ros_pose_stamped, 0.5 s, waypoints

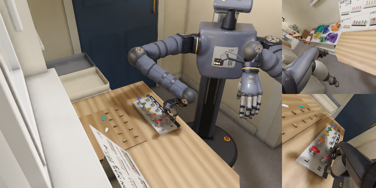R 393 -264 54, 0 0 -100, -74 -68 0, 5, tips 17 31 106, 18 59 108, 6 44 68, -10 42 60, -21 40 54. L 527 24 276, 0 0 -100, -100 0 0, 96, tips 15 12 123, 21 -106 124, 4 -106 125, -13 -107 122, -28 -104 102. Base. Camera 1306 -228 873, -79 -16 -59, -18 98 -2
right_pose: {position: {x: 0.3926, y: -0.2641, z: 0.0536}, orientation: {x: 0.915, y: -0.403, z: 0.002, w: 0.001}}
right_gripper: {position: 0.0052}
right_thumb: {thumb_x: 0.0171, thumb_y: 0.0314, thumb_z: 0.1062}
right_index: {index_x: 0.0181, index_y: 0.0594, index_z: 0.1081}
right_middle: {middle_x: 0.0065, middle_y: 0.0439, middle_z: 0.0676}
right_ring: {ring_x: -0.0099, ring_y: 0.0420, ring_z: 0.0596}
right_little: {little_x: -0.0210, little_y: 0.0403, little_z: 0.0544}
left_pose: {position: {x: 0.5271, y: 0.0243, z: 0.2763}, orientation: {x: 0.707, y: -0.707, z: -0.001, w: 0.000}}
left_gripper: {position: 0.0960}
left_thumb: {thumb_x: 0.0151, thumb_y: 0.0120, thumb_z: 0.1231}
left_index: {index_x: 0.0211, index_y: -0.1057, index_z: 0.1242}
left_middle: {middle_x: 0.0040, middle_y: -0.1062, middle_z: 0.1253}
left_ring: {ring_x: -0.0125, ring_y: -0.1069, ring_z: 0.1216}
left_little: {little_x: -0.0281, little_y: -0.1044, little_z: 0.1022}
base: {forward: 0.0000, left: 0.0000, turn_left: 0.000}

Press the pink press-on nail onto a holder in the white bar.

right_pose: {position: {x: 0.3916, y: -0.2639, z: 0.0500}, orientation: {x: 0.916, y: -0.402, z: 0.002, w: 0.001}}
right_gripper: {position: 0.0036}
right_thumb: {thumb_x: 0.0181, thumb_y: 0.0314, thumb_z: 0.1060}
right_index: {index_x: 0.0192, index_y: 0.0563, index_z: 0.1058}
right_middle: {middle_x: 0.0065, middle_y: 0.0439, middle_z: 0.0678}
right_ring: {ring_x: -0.0099, ring_y: 0.0410, ring_z: 0.0606}
right_little: {little_x: -0.0206, little_y: 0.0402, little_z: 0.0546}
left_pose: {position: {x: 0.5271, y: 0.0240, z: 0.2763}, orientation: {x: 0.707, y: -0.707, z: 0.000, w: 0.000}}
